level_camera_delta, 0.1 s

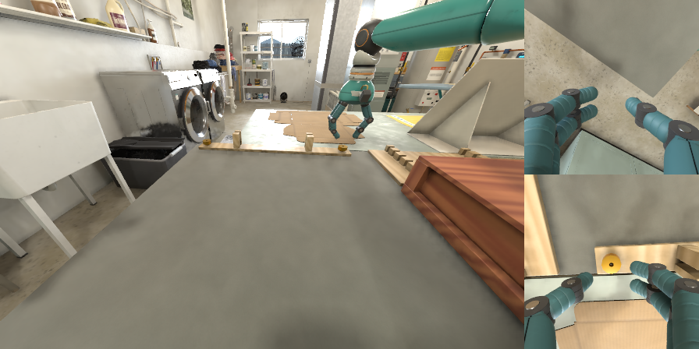R 263 180 532, 0 100 0, -99 0 11, 41, tips 0 -30 145, 12 29 146, -12 29 146. L -313 138 108, 0 100 0, 43 0 -90, 31, tips 0 25 146, 12 -23 146, -12 -24 147. Base. Head -30 32. Camera 249, 0 53 85, 100 0 0

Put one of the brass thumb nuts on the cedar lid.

R500505499500500500501t500500500i500500500m500500500 L500500500500500500499t500500500i500500500m500500500 B500500500 E501500
